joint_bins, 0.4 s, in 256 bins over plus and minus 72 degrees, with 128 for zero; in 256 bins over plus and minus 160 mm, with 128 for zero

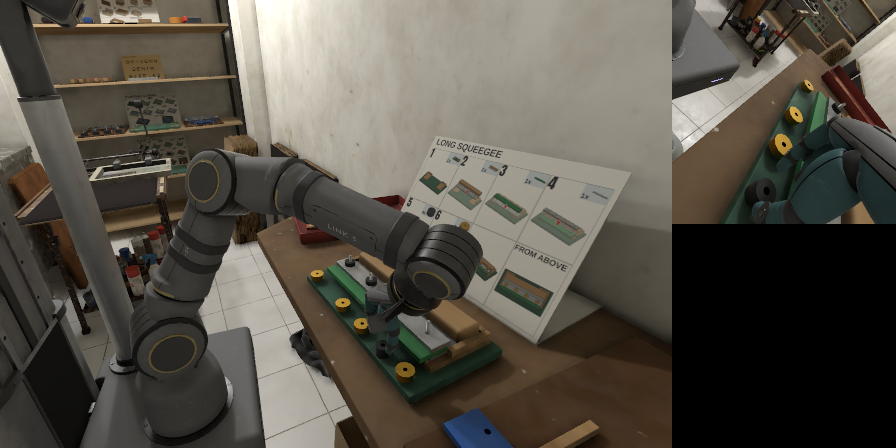R joints -14 25 -59 93 44 106 -144, 375 -114 901, 0 2 -100, -10 99 2, 21, tips 13 16 104, 13 63 106, 6 36 62. Torso joints 387. Base. Camera 204 -505 1280, 24 88 -40, 96 -29 -5

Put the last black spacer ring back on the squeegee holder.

128 129 129 130 129 126 127 33 128 132 128 128 122 128 128 128 128 128 128 128 128
